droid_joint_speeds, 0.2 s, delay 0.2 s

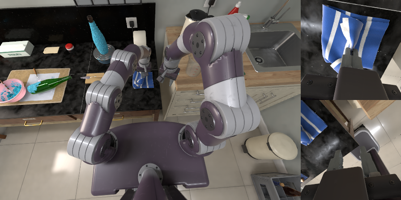R joints -10 8 37 100 0 34 40, 401 -127 205, 1 1 -100, -50 -87 -1, 40. L joints -21 68 13 50 -6 51 23, 561 12 61, 0 9 -100, -5 -99 -9, 4. Torso joints 764. Camera 4 -5 818, 42 -3 -91, -7 -100 0

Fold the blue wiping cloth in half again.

[0.00, 0.00, 0.00, 0.00, 0.00, 0.00, 0.01, 0.57, -0.07, 0.31, -0.12, -0.27, 0.01, 0.08, 0.06, 0.94, 0.000]
